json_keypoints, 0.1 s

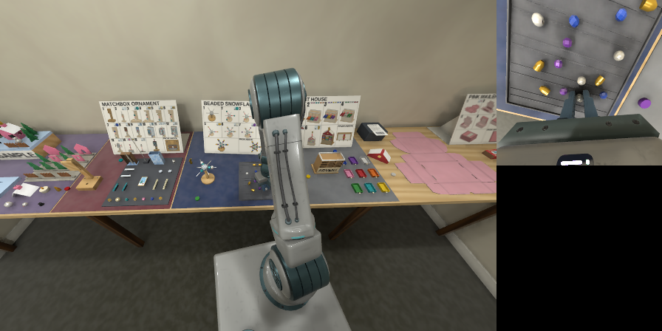R 440 -49 19, 0 0 -100, 21 -98 0, 14. Base. Camera 0 134 713, 65 -14 -75, -21 -98 0
{"arm": {"points": [439.2, -48.9, 139.0, 435.9, -32.5, 18.9, 443.2, -65.9, 19.0]}, "base": [0.0, 0.0, 0.000]}

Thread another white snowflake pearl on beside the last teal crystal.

{"arm": {"points": [439.2, -48.9, 143.9, 436.3, -33.8, 23.8, 443.0, -64.5, 23.9]}, "base": [0.2, 0.0, 0.000]}
